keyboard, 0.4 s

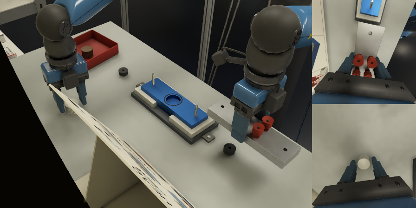R -207 581 648, 0 100 1, 86 0 51, 47. L 193 501 488, 0 100 0, 76 0 65, 56. Base. Camera 608, 1 67 74, 100 -1 0

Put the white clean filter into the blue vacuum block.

R> f2 s1 z10 L> x10
